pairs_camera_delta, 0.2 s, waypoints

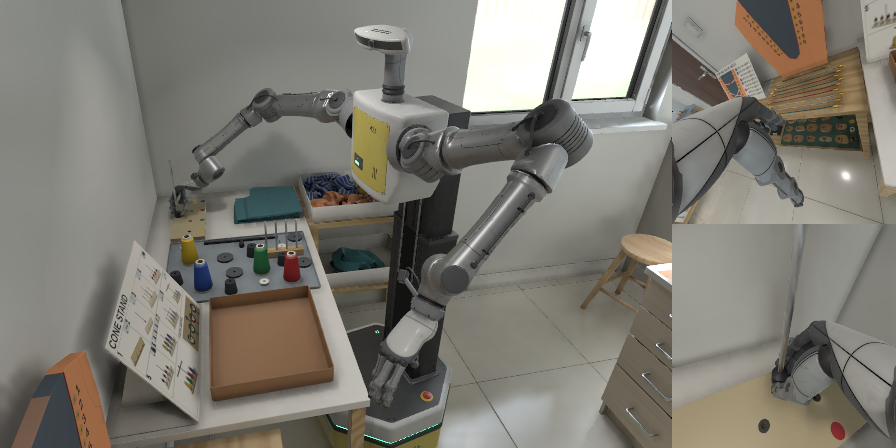R -639 -51 1926, -25 97 7, -87 -26 43, 23, tips 15 29 134, 25 68 136, 7 67 136, -11 44 72. L 118 308 959, -2 87 49, 67 -35 65, 104, tips 9 10 133, 25 -112 135, 6 -113 135, -11 -113 131. Base. Camera 948, 2 -87 -49

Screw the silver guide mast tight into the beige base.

R: position x=+0 y=+1 z=+0 rotation rx=+0.0 ry=+1.8 rz=+0.9 grip=-16 thumb thumb_x=+1 thumb_y=+8 thumb_z=-2 index index_x=+0 index_y=-3 index_z=-1 middle middle_x=-1 middle_y=-3 middle_z=-2 ring ring_x=+0 ring_y=+0 ring_z=-1 | L: position x=+0 y=+0 z=+0 | base forward=+0 left=+0 turn_left=+0.0
